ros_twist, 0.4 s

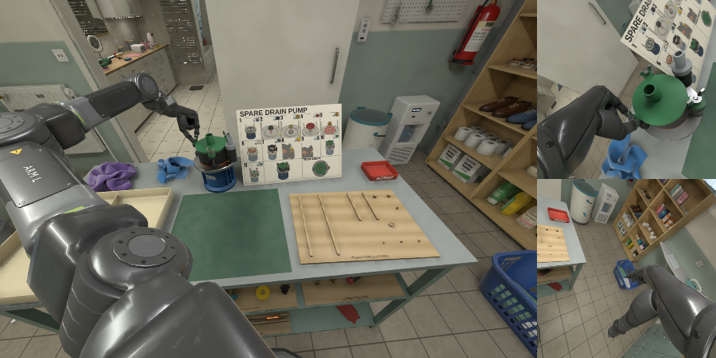R 375 -332 449, 0 0 -100, 100 0 0, 96, tips 15 -12 123, 21 106 124, 4 106 125, -13 107 122, -28 104 102. L 320 724 205, 1 0 -100, -98 -21 -1, 2, tips 25 -34 124, 15 -59 126, 6 -43 70, -10 -41 62, -21 -40 56. Base. Head 45 40. Camera 63 62 561, 52 54 -66, 71 -71 -2

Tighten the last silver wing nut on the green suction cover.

right_twist: {linear: {x: 0.000, y: 0.001, z: 0.000}, angular: {x: 0.00, y: 0.00, z: 0.00}}
right_gripper: {position: 0.096}
right_thumb: {thumb_x: 0.000, thumb_y: 0.000, thumb_z: 0.000}
right_index: {index_x: 0.000, index_y: 0.000, index_z: 0.000}
right_middle: {middle_x: 0.000, middle_y: 0.000, middle_z: 0.000}
right_ring: {ring_x: 0.000, ring_y: 0.000, ring_z: 0.000}
right_little: {little_x: 0.000, little_y: 0.000, little_z: 0.000}
left_twist: {linear: {x: -0.001, y: 0.000, z: -0.001}, angular: {x: 0.00, y: 0.00, z: 0.00}}
left_gripper: {position: 0.015}
left_thumb: {thumb_x: 0.003, thumb_y: 0.032, thumb_z: 0.001}
left_index: {index_x: -0.004, index_y: -0.040, index_z: 0.001}
left_middle: {middle_x: 0.000, middle_y: 0.000, middle_z: 0.007}
left_ring: {ring_x: 0.000, ring_y: -0.001, ring_z: 0.006}
left_little: {little_x: -0.002, little_y: 0.001, little_z: 0.006}
cmd_vel: {linear: {x: 0.000, y: 0.000}, angular: {z: 0.000}}
head: {pan: 0.00, tilt: 0.00}
